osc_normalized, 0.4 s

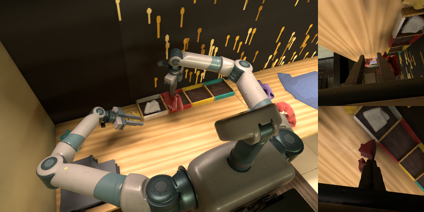R 661 -69 279, 7 -3 -100, 57 -82 6, 2. L 600 164 187, -4 -84 -54, 100 -5 1, 35. Base. Camera -118 326 1097, 63 -25 -73, -37 -93 -1

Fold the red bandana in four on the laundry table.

[-0.329, 0.197, 0.009, 0.028, 0.073, -0.278, 1.00, -0.037, -0.028, -0.007, -0.089, 0.008, 0.048, 0.46, 0.000, 0.000, 0.000]
